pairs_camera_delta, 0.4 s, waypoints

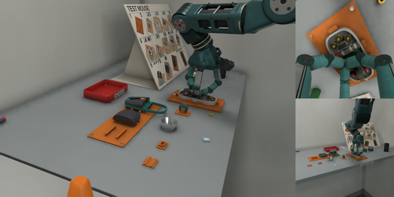R 164 -12 830, -6 92 39, -99 -2 -12, 4, tips 0 -10 137, 9 5 137, -9 5 137. Base. Camera 307, 8 -92 -38

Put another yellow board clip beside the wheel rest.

position x=+0 y=-2 z=-1 rotation rx=+7.0 ry=+4.4 rz=-8.9 grip=-4 thumb thumb_x=+0 thumb_y=+8 thumb_z=-6 index index_x=-11 index_y=-7 index_z=-10 middle middle_x=+11 middle_y=-7 middle_z=-9
